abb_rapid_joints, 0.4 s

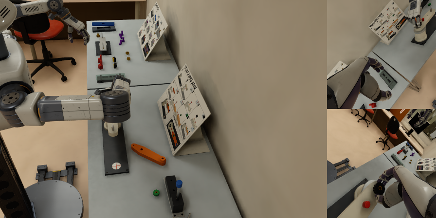R joints 100 31 -117 105 117 -35 -38, 459 -10 152, 0 -1 -100, -7 100 0, 28, tips 14 24 124, 25 67 125, 6 67 125, -10 42 57, -22 41 51. L joints 88 98 -76 116 107 -66 -18, 421 410 305, 0 0 -100, -82 58 0, 65, tips 15 -7 125, 24 -87 126, 7 -87 126, -10 -41 66, -22 -39 60. Torso joints 730. Base. Camera 146 -1116 1119, 37 66 -65, 90 -44 6
T_ROB_R: MoveAbsJ [99.7,30.9,-116.9,104.8,116.9,-34.7,-38.4], vmax, fine, tool0;
T_ROB_R: g_MoveTo 28.1;
T_ROB_R: Set_thumb [13.6,23.8,124.0];
T_ROB_R: Set_index [24.9,66.9,125.4];
T_ROB_R: Set_middle [5.8,67.0,125.0];
T_ROB_R: Set_ring [-10.0,41.8,56.5];
T_ROB_R: Set_little [-21.7,41.2,51.2];
T_ROB_L: MoveAbsJ [88.3,98.2,-75.8,116.2,106.7,-65.6,-17.7], vmax, fine, tool0;
T_ROB_L: g_MoveTo 64.6;
T_ROB_L: Set_thumb [15.3,-7.0,124.6];
T_ROB_L: Set_index [24.0,-86.6,125.6];
T_ROB_L: Set_middle [6.7,-86.6,125.5];
T_ROB_L: Set_ring [-9.8,-40.7,65.6];
T_ROB_L: Set_little [-21.6,-39.1,59.7];
Set_torso [730.4];
Set_base [0.0,0.0,0.0];

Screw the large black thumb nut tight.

T_ROB_R: MoveAbsJ [115.0,23.2,-136.6,112.7,96.2,-12.8,6.5], vmax, fine, tool0;
T_ROB_R: g_MoveTo 13.4;
T_ROB_R: Set_thumb [17.8,37.7,121.5];
T_ROB_R: Set_index [22.4,57.8,123.8];
T_ROB_R: Set_middle [5.8,61.7,123.5];
T_ROB_R: Set_ring [-10.5,42.2,56.2];
T_ROB_R: Set_little [-21.1,40.7,51.4];
T_ROB_L: MoveAbsJ [88.3,98.1,-75.9,116.2,106.7,-65.6,-17.7], vmax, fine, tool0;
T_ROB_L: g_MoveTo 64.5;
T_ROB_L: Set_thumb [15.5,-7.2,124.6];
T_ROB_L: Set_index [24.0,-86.8,125.6];
T_ROB_L: Set_middle [6.6,-87.5,125.5];
T_ROB_L: Set_ring [-9.8,-40.6,65.3];
T_ROB_L: Set_little [-21.3,-38.8,59.3];
